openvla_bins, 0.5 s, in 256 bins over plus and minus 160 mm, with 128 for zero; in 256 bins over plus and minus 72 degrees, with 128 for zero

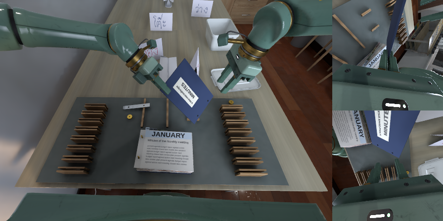R 197 -89 472, -24 54 81, -2 -83 55, 40. L 0 -70 477, 65 60 47, 48 15 -86, 4. Base. Head 2 56. Camera 1343, 0 -56 -83

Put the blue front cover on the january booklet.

88 105 90 128 142 121 92 112 119 120 148 130 158 0 128 128 128 128 128
